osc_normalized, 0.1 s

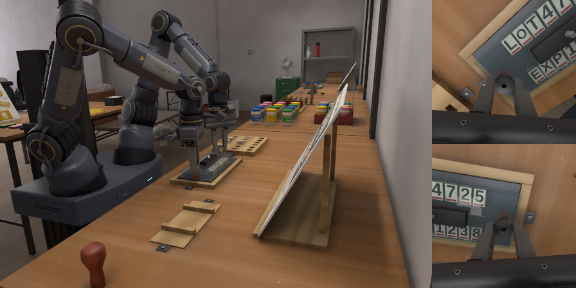R 396 -20 59, 0 0 -100, 22 -97 0, 25. L 401 178 59, 0 0 -100, -73 -68 0, 25. Base. Camera 798 -829 361, -37 89 -26, 93 37 -4

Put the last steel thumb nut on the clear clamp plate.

[0.000, 0.000, 0.000, 0.000, 0.000, -0.300, 0.76, -0.001, -0.001, -0.002, -0.001, 0.000, -0.297, 0.77, 0.000, 0.000, 0.000]
